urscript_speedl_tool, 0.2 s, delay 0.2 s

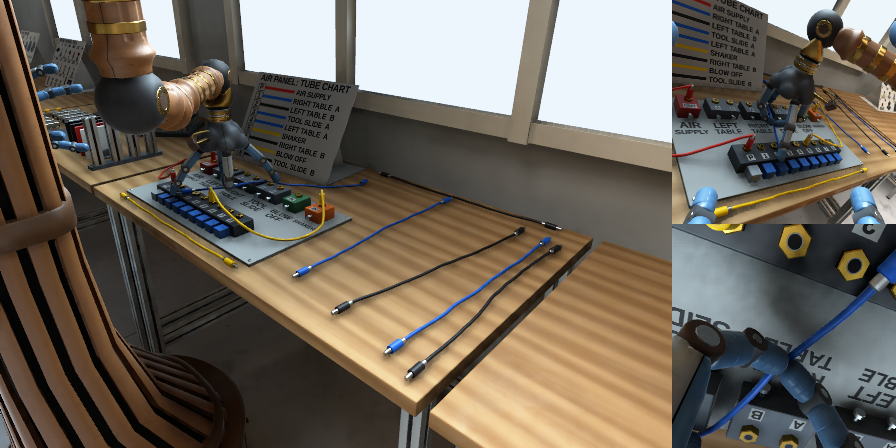R -291 464 1175, 0 100 -1, -35 1 94, 0, tips 0 -9 165, 134 0 166, 0 9 166, -132 0 168. L -665 261 1172, 98 -2 19, 5 -95 -32, 195, tips 0 110 179, 110 0 179, 0 -109 179, -109 0 179. Camera 505, 0 44 90, 100 0 0

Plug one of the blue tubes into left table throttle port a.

speedl(in_tool([0.005, 0.002, -0.037, 0.00, 0.00, 0.00]), a=5) # right
rq_move(255) # right
set_thumb([0.000, 0.000, 0.000]) # right
set_index([-0.006, 0.000, 0.004]) # right
set_middle([0.000, 0.005, 0.003]) # right
set_ring([0.000, 0.000, 0.000]) # right
speedl(in_tool([0.000, 0.000, 0.000, 0.00, 0.00, 0.00]), a=5) # left
rq_move(0) # left
set_thumb([0.000, 0.000, 0.000]) # left
set_index([0.000, 0.000, 0.000]) # left
set_middle([0.000, 0.000, 0.000]) # left
set_ring([0.000, 0.000, 0.000]) # left
